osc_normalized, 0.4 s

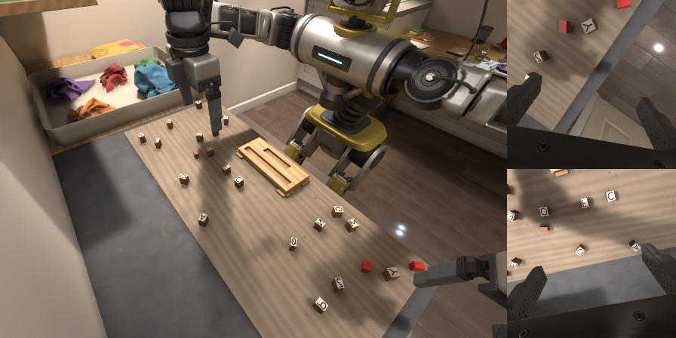R 463 -45 240, 0 0 -100, 0 100 0, 110. L 354 472 150, 5 -25 -97, -34 91 -26, 110. Base. Camera 640 348 513, -43 -53 -73, -78 62 2

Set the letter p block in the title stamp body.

[0.000, 0.000, 0.000, 0.000, 0.000, 0.000, -1.00, 0.198, -0.239, -0.227, -0.051, 0.038, -0.086, -1.00, 0.000, 0.000, 0.000]
